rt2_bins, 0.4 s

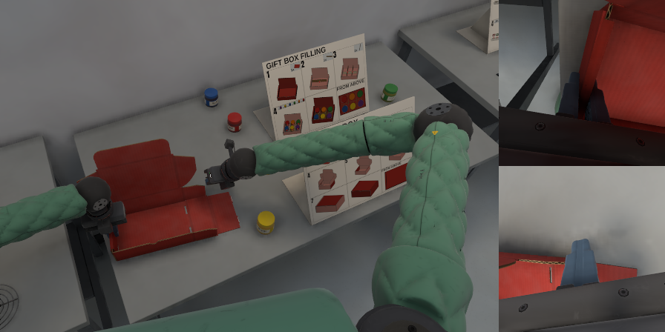R 771 -176 50, 43 40 -81, 15 -91 -38, 0. L 693 145 37, 0 0 -100, -5 -100 0, 9. Base. Camera 66 -16 1076, 56 -23 -80, -34 -94 4

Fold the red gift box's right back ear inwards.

0 133 149 128 128 128 128 255 128 128 128 128 128 128 243 128 128 128
